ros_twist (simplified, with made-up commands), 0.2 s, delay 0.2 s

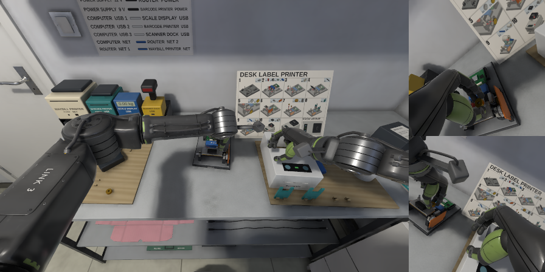R 462 -230 972, 23 26 -94, 96 8 26, 29, tips 15 25 125, 23 69 125, 6 69 125, -10 40 66, -22 39 59. L 549 -64 913, 3 1 -100, -100 -1 -3, 15, tips 16 -31 124, 24 -59 126, 6 -62 125, -10 -40 66, -21 -39 60. Base. Head 0 43. Camera 106 -2 1380, 72 0 -69, 0 -100 0

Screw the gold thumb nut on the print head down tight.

right_twist: {linear: {x: 0.000, y: 0.000, z: 0.000}, angular: {x: 0.00, y: 0.00, z: 0.00}}
right_gripper: {position: 0.029}
right_thumb: {thumb_x: 0.000, thumb_y: 0.000, thumb_z: 0.000}
right_index: {index_x: 0.000, index_y: 0.000, index_z: 0.000}
right_middle: {middle_x: 0.000, middle_y: 0.000, middle_z: 0.000}
right_ring: {ring_x: 0.000, ring_y: 0.000, ring_z: 0.000}
right_little: {little_x: 0.000, little_y: 0.000, little_z: 0.000}
left_twist: {linear: {x: 0.000, y: 0.006, z: 0.003}, angular: {x: 0.01, y: -0.01, z: -1.47}}
left_gripper: {position: 0.000}
left_thumb: {thumb_x: -0.002, thumb_y: 0.007, thumb_z: -0.001}
left_index: {index_x: 0.000, index_y: 0.000, index_z: 0.000}
left_middle: {middle_x: 0.000, middle_y: -0.005, middle_z: 0.000}
left_ring: {ring_x: 0.000, ring_y: 0.000, ring_z: -0.009}
left_little: {little_x: 0.004, little_y: 0.000, little_z: -0.009}
cmd_vel: {linear: {x: 0.000, y: 0.000}, angular: {z: 0.00}}
head: {pan: 0.00, tilt: 0.00}
